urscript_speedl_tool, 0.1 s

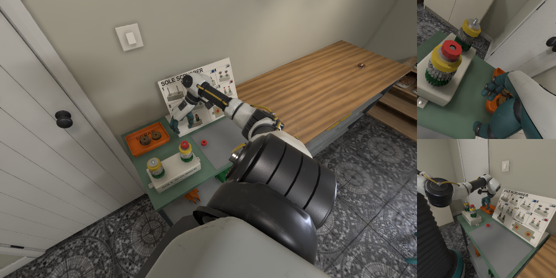R -114 609 533, 0 100 0, -88 -1 -48, 46, tips 15 16 124, 24 78 126, 6 77 125, -9 40 66, -21 39 60. Base. Head -57 52. Camera 750, 0 79 61, 100 0 0

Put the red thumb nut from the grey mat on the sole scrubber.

speedl(in_tool([0.091, -0.171, 0.160, 0.08, 0.02, -0.49]), a=5)
rq_move(133)
set_thumb([0.000, 0.000, 0.000])
set_index([0.000, 0.000, 0.000])
set_middle([0.000, 0.000, 0.000])
set_ring([0.000, 0.000, 0.000])
set_little([0.000, 0.000, 0.000])
set_base([0.000, 0.000, 0.00])
set_head([0.00, 0.00])
